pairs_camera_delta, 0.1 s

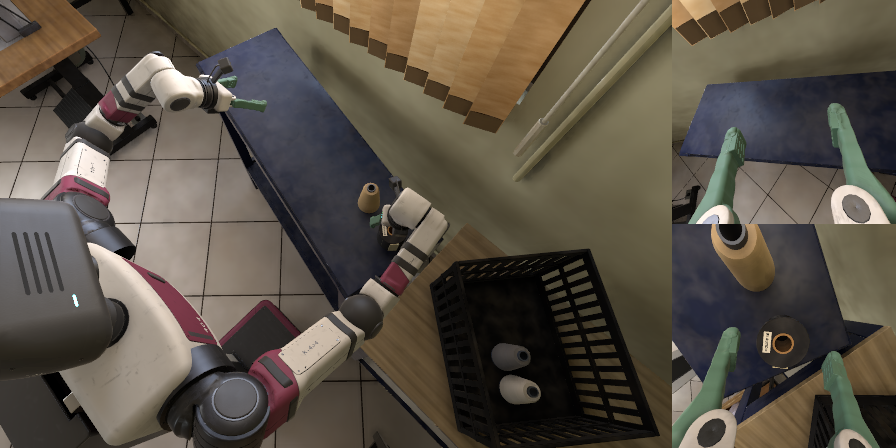R 156 0 940, 3 16 99, 99 9 -5, 100. L -229 -334 917, 54 -28 80, 72 64 -26, 100. Camera 1915, -1 -37 -93

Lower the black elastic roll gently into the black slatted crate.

R: position x=+1 y=+8 z=+20 rotation rx=+0.1 ry=+0.0 rz=+0.0 | L: position x=+1 y=+0 z=+0
